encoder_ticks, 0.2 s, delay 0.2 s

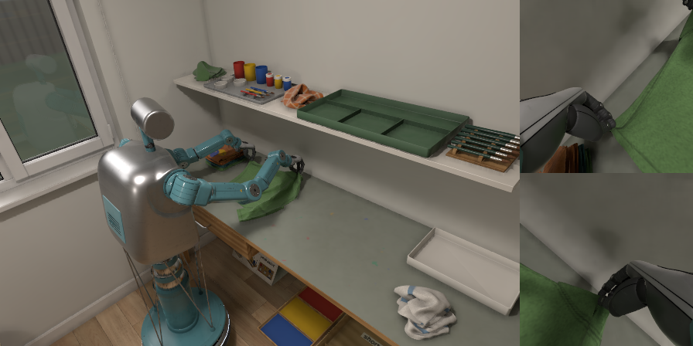R joints 65 6 -34 51 9 -51 28, 758 -150 888, 27 0 -96, 96 0 27, 0, tips 16 45 122, 21 57 125, 3 53 123. L joints 60 10 -29 62 18 -64 16, 709 172 869, 10 -1 -99, -99 9 -10, 0, tips 13 -52 120, 22 -50 123, 5 -57 126. Torso joints 274. Base. Camera -395 -1248 1875, 54 66 -52, 74 -67 -9
2793,2114,1660,2624,2150,1468,2372,0,16,45,122,21,57,125,3,53,123,2727,2163,1724,2753,2250,1323,2234,0,13,-52,120,22,-50,123,5,-57,126,274,0,0,2048

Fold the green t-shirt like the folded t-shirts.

2793,2113,1660,2623,2150,1468,2372,0,21,77,103,19,30,111,5,43,118,2726,2163,1723,2753,2249,1323,2234,0,20,-78,102,19,-31,112,5,-43,118,274,3,1,2048
